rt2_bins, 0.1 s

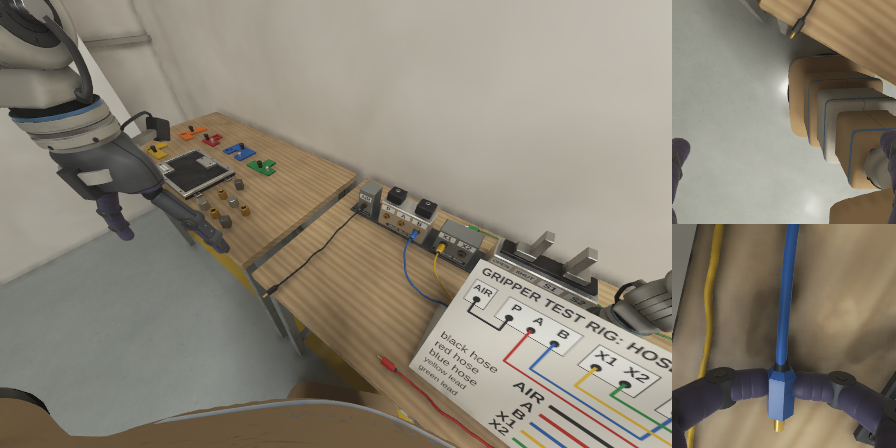R 332 -500 858, 0 0 -100, 98 -17 0, 10, tips 0 -15 129, 0 11 128. L 259 273 1207, 0 0 -100, 0 -100 0, 126, tips 0 75 146, 0 -74 147. Base. Camera 96 11 1452, 68 11 -73, 15 -99 0

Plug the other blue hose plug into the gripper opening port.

0 125 130 141 128 128 140 255 128 128 128 128 128 128 128 128 128 128 128 128 0 128 128 128 128 128 128 128 128 128
